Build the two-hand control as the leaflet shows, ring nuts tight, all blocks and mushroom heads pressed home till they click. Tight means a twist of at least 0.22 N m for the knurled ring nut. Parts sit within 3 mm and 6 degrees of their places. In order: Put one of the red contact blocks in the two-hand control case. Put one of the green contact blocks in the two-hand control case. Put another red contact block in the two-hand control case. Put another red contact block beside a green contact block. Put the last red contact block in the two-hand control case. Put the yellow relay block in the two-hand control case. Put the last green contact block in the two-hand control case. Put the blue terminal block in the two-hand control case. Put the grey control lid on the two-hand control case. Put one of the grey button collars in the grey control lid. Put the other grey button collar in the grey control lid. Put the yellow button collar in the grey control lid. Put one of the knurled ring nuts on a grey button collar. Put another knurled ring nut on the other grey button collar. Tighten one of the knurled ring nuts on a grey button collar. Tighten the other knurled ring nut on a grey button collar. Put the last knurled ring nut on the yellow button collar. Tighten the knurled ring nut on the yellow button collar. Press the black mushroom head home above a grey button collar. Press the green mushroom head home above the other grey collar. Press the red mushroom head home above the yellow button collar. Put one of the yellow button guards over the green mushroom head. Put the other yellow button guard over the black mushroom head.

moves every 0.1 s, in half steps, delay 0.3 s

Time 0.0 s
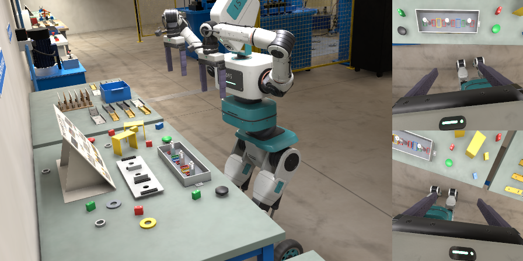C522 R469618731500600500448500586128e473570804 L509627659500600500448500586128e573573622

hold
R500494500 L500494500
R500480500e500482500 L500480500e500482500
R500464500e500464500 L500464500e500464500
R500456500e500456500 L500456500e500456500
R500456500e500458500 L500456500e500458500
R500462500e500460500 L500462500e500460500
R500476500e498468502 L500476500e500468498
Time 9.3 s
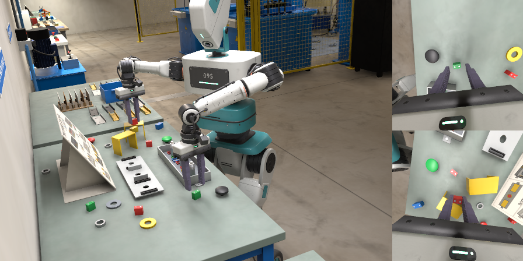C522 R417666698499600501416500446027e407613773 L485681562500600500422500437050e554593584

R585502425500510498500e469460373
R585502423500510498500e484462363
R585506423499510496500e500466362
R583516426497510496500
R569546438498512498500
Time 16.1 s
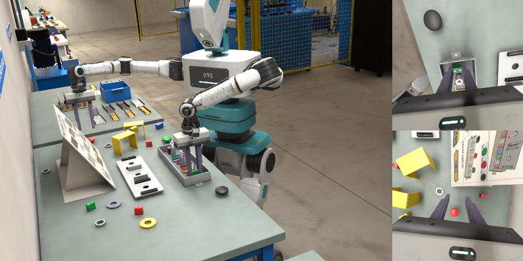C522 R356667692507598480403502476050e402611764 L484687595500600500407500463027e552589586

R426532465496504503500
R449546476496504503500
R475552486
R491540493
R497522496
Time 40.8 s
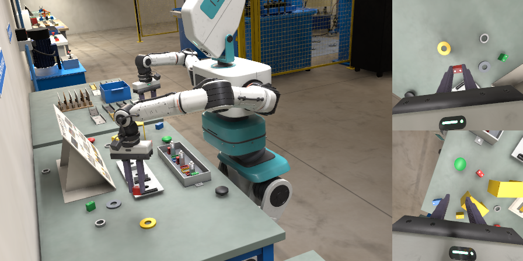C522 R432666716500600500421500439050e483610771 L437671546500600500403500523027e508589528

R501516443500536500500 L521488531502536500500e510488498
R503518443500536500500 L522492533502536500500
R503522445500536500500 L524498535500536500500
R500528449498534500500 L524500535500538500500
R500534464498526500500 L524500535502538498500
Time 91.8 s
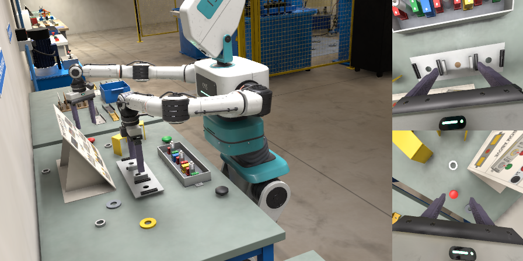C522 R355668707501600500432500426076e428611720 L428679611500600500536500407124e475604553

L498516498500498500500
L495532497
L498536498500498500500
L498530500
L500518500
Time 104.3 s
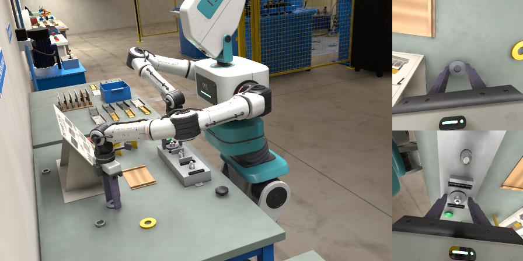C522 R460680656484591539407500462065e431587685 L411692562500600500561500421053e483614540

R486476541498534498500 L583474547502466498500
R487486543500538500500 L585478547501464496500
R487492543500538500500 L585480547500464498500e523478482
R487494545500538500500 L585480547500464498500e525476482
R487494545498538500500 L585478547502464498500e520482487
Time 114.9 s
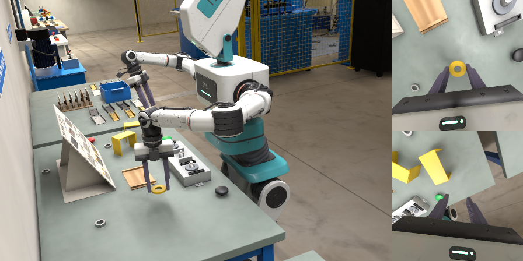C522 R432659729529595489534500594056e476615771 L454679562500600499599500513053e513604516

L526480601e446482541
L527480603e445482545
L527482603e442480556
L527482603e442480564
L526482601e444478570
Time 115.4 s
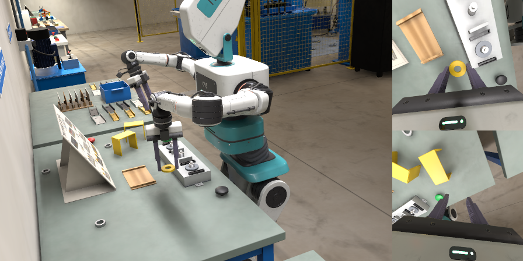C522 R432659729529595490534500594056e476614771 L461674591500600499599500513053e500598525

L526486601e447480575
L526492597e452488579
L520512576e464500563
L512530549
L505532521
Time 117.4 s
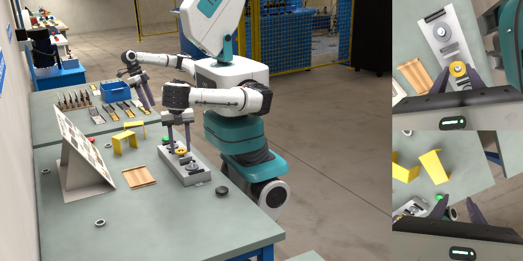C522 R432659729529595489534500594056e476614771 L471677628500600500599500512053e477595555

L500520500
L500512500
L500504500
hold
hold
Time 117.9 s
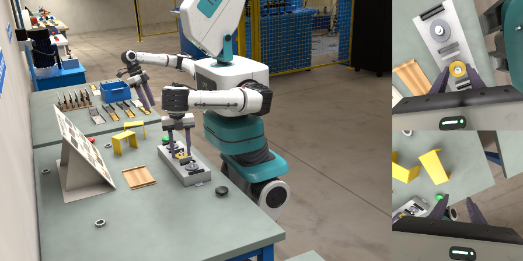C522 R432659729529595489534500594056e476614771 L471682628500600500599500512053e476598555

L500504500500500500512
hold
hold
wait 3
R500500498500508500494 L500482500
R500500498500522500500 L500450500
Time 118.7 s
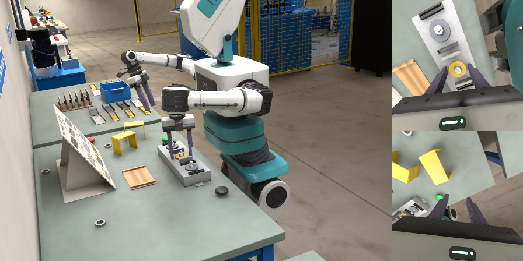C522 R432659729529595489534500594056e476615771 L471682628500600500599500513065e476598555

R500500498500532500500 L487434482500494500491
R498500498500536500500 L466442453500480500500e531470454
R497500496500538500500 L450460427502470500500e541480439
R497500496500536500500 L442480414500468500500
R497500496500536500500 L439494413500466500500
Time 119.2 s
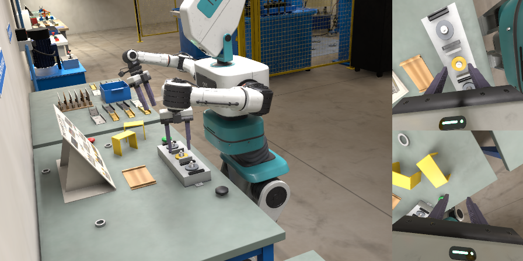C522 R432659728527595484550500586051e477615772 L469672625500600500599500516065e478594553

R497500496500536500500 L437496413500464500500
R498500498500536500500 L437496411498464500500
R498500498500536500500 L439498411498466500500e527502469
R498500498500536500500 L439496411498466500500
R498500498500536500500 L437494411498464500500
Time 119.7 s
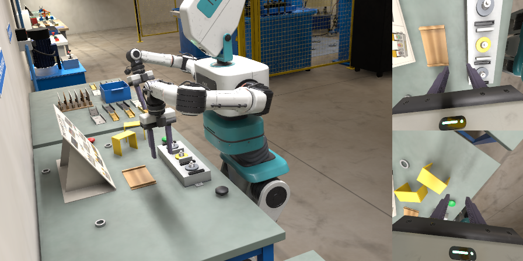C522 R431659727520595476577500563050e482617773 L453668602500600501588499547056e489593537

R498500498500534500500 L437496411498466500500
R498500498500534500500 L437498411498466502500
R496500499498536500500 L439496413498464502500e502502498
R496500501498536500500 L439496413498464500500e495500505
R496500501500536500500e518514501 L437496411498466500500e489504510
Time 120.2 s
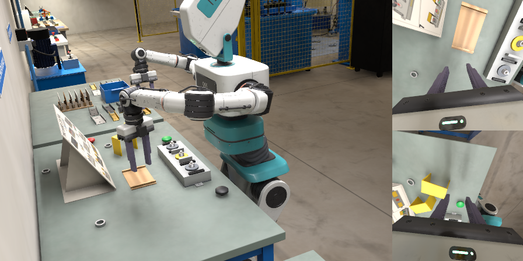C522 R431659727510595471594500533050e488619775 L435666577501600501568499574056e494595530

R496500501500536500500 L437496411498466502500e482508515
R496500499500536500500 L437496413498466502500e472508525
R498500500500536500500 L437496413498466502500
R498500500500532500500 L443496422498468502500
R498500500500528500500 L454498441498476500500
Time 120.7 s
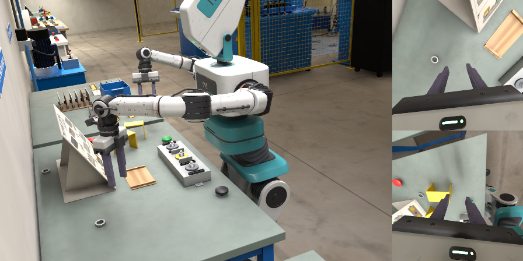C522 R430659727500595469600500498050e494622775 L419665552500600501539499592056e492597532

R498500500500524500500 L462498453498482500500
R498500502500526500500 L473500468498486502500
R496500503500532500500 L488500486
R498500500500526500500 L495500497
R500500500500512500500 L498498500498500500500
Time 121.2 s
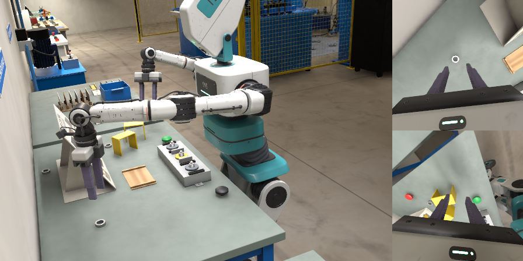C522 R429659727491595471595500470050e498623775 L406665534501600501515499599056e481601545

hold
L498500500
hold
hold
B500500502
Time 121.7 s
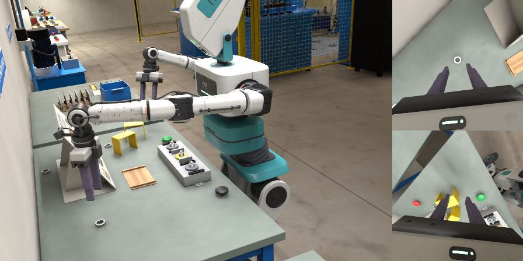C522 R429659727486595472590500456050e500624775 L405664533500600500513500599056e479602547

B499500506
B498500513
B496500520
L500500500 B495500526
R500500498 L502500500 B494500532
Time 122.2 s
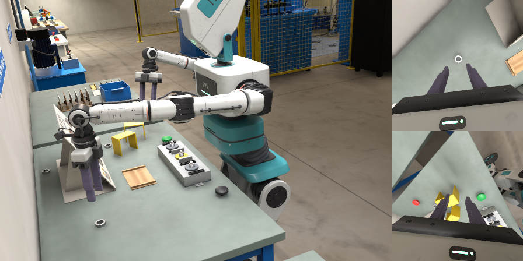C522 R428659726487595472590500457050e500624775 L407665531500600500512500599056e479602547

B493500539
R500500498 L502500498 B492499545
B492499550
B491500555
B489500560
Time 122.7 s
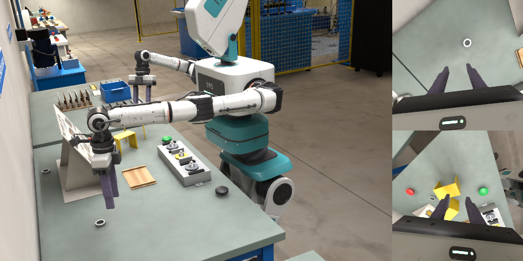C522 R422659713490595471595500469050e488624772 L425665517500600500500500600056e494602542

L502500498 B488499564
R500500500 B488499568
L500500502 B488499572
B487499576
B486499578
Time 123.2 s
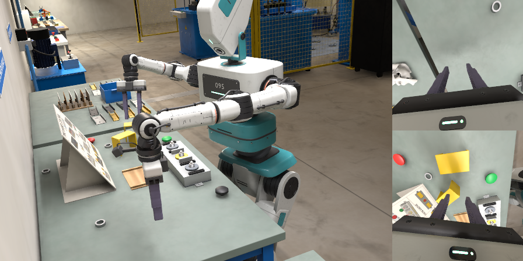C522 R415659688497595469600500491050e467623761 L463665498500600500477500597056e523602538

B486499580
R500500500 B486499581
B486499582
L502500500 B486499583
B485499583
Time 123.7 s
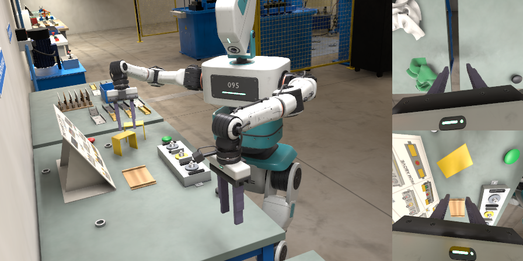C522 R414659654507595470598500521050e443623739 L517665487500600500449500586056e562602543

B485499582
B486499580
B487499578
B487499576
B487499574
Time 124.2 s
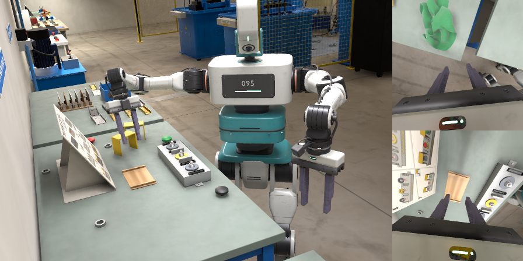C522 R424659622515595473588500548050e425623709 L570665492500600500427500568056e600602560

B487499571
L498500500 B488499566
B489499562
B490500557
B491500552
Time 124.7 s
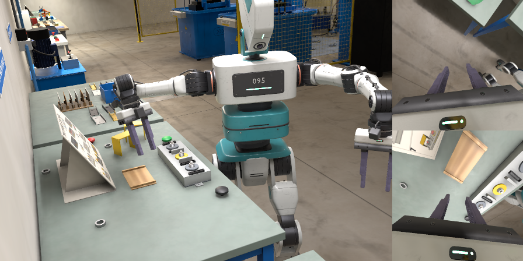C522 R444659593523595479568500573050e418623678 L624665514500600500409500542056e629602586

L500500500 B492500547
R498500500 B493499542
B494499536
L498500500 B495500529
B496500522
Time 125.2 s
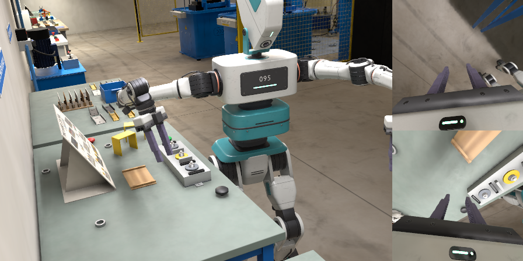C522 R462659577526595484552500586050e419623655 L653665537500600500403500522056e644602610

L500500498 B497500516
R496500503 B499500509
L498500498
R500500500
hold
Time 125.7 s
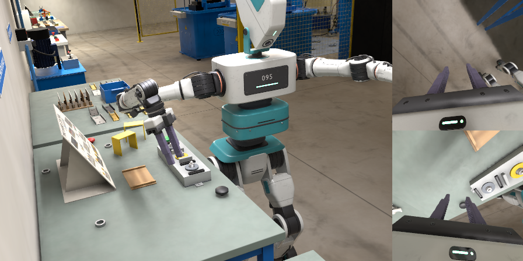C522 R470659572528595487544500590050e421623644 L664665549500600500401500514056e649602622

hold
hold
B496500501
B487500503
B476500505
B464500507
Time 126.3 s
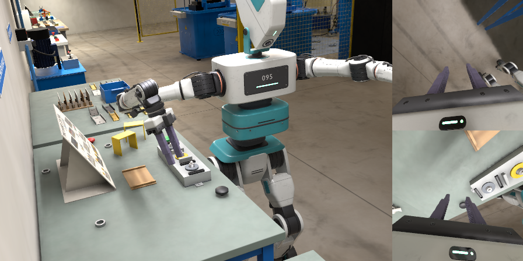C522 R470659572528595487543500590050e421624644 L665665549500600500401500513056e649602622

B454500510
B447499512
B442499512
B438499513
B436499514
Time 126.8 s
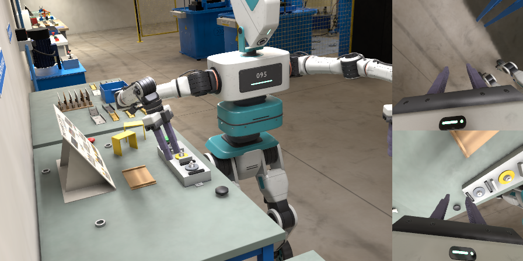C522 R467659584528595487541500591050e417623655 L662665566500600500401500511056e645602639

B436499514
B439500513
B445500512
B452499510
B460499508
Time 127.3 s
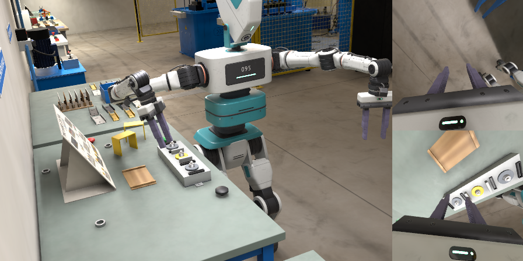C522 R458659612529595489537500593050e405624680 L654665604500600500400500506056e633602676

B470500506
B481500505
B492500502
B499500492
B501500477
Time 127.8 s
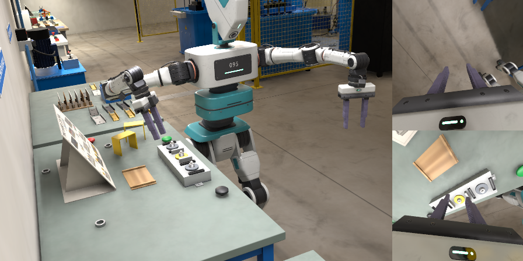C522 R452659631529595489533500594050e395624698 L648664629500600500400500502056e624602702

R498500500 L498500498 B500500461
R496500503 L496498499 B499500448
L496498499 B499500439
R498500500 B500500435
B500500436
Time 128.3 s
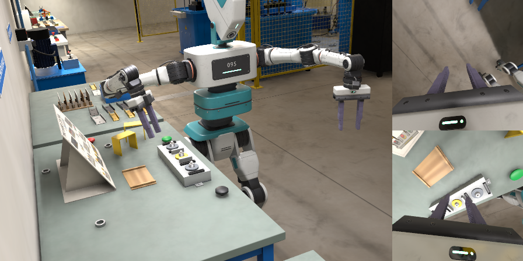C522 R444659638528595488539500592050e392624707 L639665625500600500400500508056e620602697

R500500500 B500500442
B500500453
R502500500 B500500468
L504502499 B500500485
R504500497 L504502501
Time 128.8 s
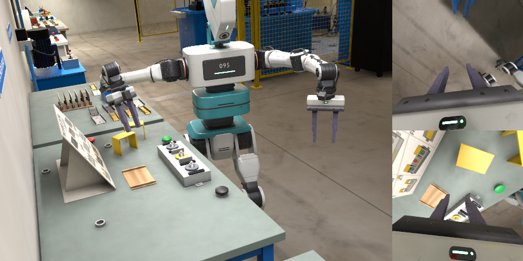C522 R419659659525595481560500580050e385624739 L606665600500600500405500532056e604602674

hold
hold
hold
hold
hold
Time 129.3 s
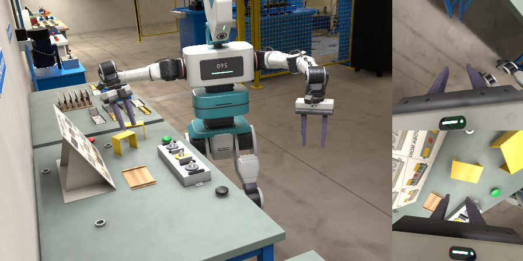C522 R414659665524595480564500577050e385623746 L597665595500600500407500537056e601602670

R477502522497506496500
R453502546495512495500
R437504563492516491500
R430506568491520491500e545520592
R424508567491520491500
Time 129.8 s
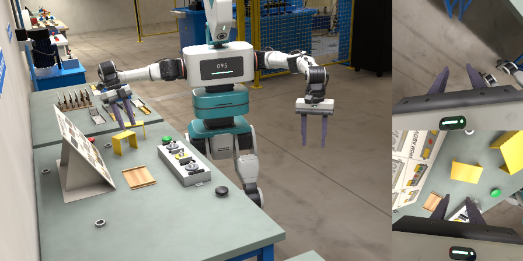C522 R412659666524595479566500576050e386625749 L597665595500600500407500537056e601602670

R421508563491520491500
R419510560488522490500
R414514556486524490500e537528539
R411518549484524490500e528528524
R409520541484524490500e520524513
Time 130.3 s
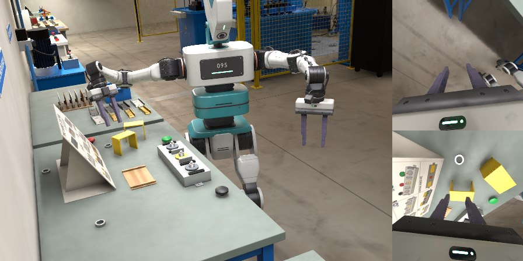C522 R395660683527591467577500564050e397631772 L597665595500600500407500537056e601602670

R405524529482526491500e512524502
R402528518481528493500e503522491
R401532500479528493500e495524479
R400536486479526493500e486526466
R402538471479526495500
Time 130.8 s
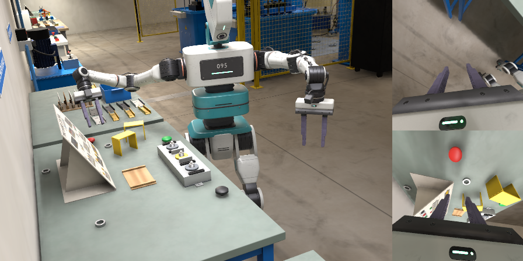C522 R368665697526580446590499543050e404638778 L597665595500600500407500537056e601602670

R404538459479526497500
R408536446482524499500
R414534435484522499500
R426530421486520500500
R439524409488516502500
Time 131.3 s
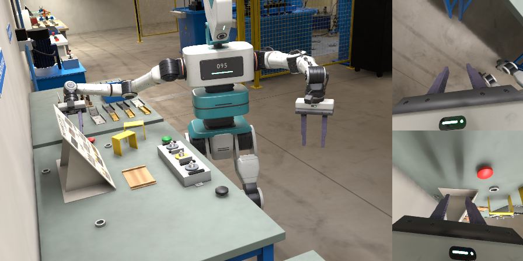C522 R341675693516564425598499520050e400645768 L597665595500600500407500537056e601602670

R458518401492512501500
R474512403496508503500
R489506419498506502500
R496502438
R498498464
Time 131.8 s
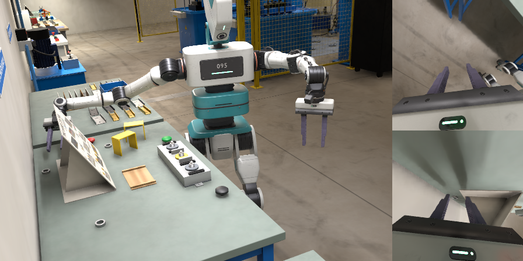C522 R323684671504554416600499504050e393647748 L597665595500600500407500537056e601602670

hold
hold
hold
hold
R501504482
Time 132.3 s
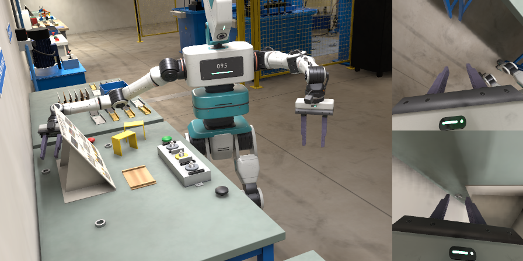C522 R322685658502553415600500502050e391647741 L597665595500600500407500537056e601602670

R502506465
R503506457
R503508455
R503508455
R505510457
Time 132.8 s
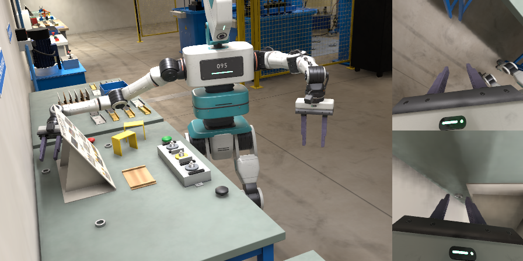C522 R322686653502553415600500502050e391647739 L597665595500600500407500537056e601602670

R505510457
R503510457
R502512463
R501512471
R502508486
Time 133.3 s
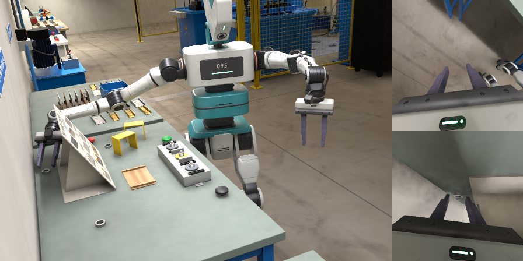C522 R323688642502553415600500502050e390647731 L597665595500600500407500537056e601602670

hold
hold
hold
hold
R500500502
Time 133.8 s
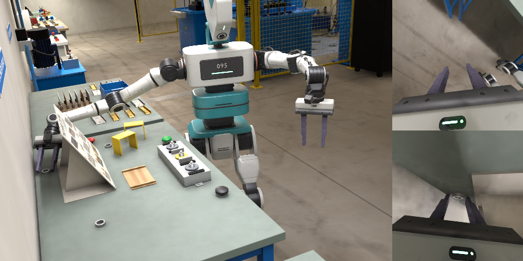C522 R324690636502553415600500502050e390646725 L597665595500600500407500537056e601602670

R499500504500500500472
hold
hold
hold
hold
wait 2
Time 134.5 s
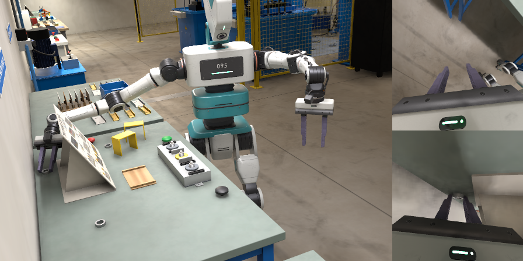C522 R324691636502553415600500502032e390646726 L597665595500600500407500537056e601602670

hold
R500490514
R497480533
R495482559
R497486580
R495488594
R496486598
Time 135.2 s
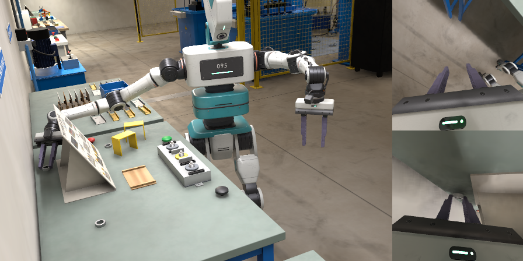C522 R323688641501553415600500502032e390646729 L597665595500600500407500537056e601602670

R500484599500496500500
R508482598500494500500
R525476593502490500500
R542470586506486499500
R560462573508482499500
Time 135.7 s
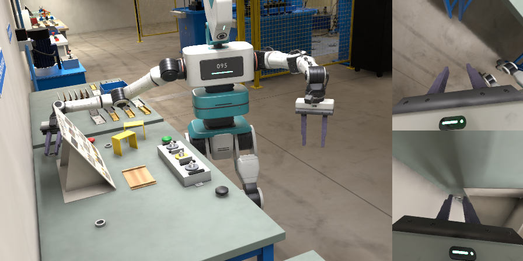C522 R322684665502553415600500502032e392647745 L597665595500600500407500537056e601602670

R574456559506478499500
R584454545506476501500
R589452534506476499500
R593450523504474499500
R595448513502474500500
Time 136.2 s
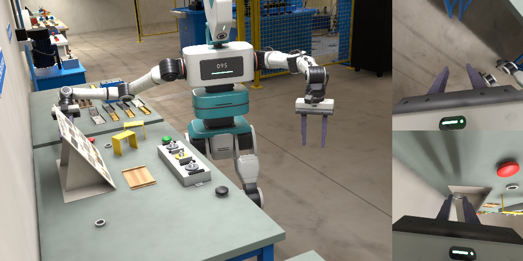C522 R337673689514558420598501517032e398646762 L597665595500600500407500537056e601602670

R597450500500476498500
R597452488500476498500
R595458476500476498500
R594462465500478498500
R592466455499482496500e496508490
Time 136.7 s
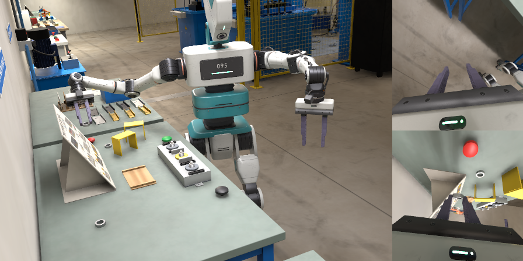C522 R362659693529561427593501538032e404645774 L597665595500600500407500537056e601602670

R589468447497484496500
R583474440498484498500
R581478436498484498500
R578480433498488498500e479502471
R576482429498490498500e476502465
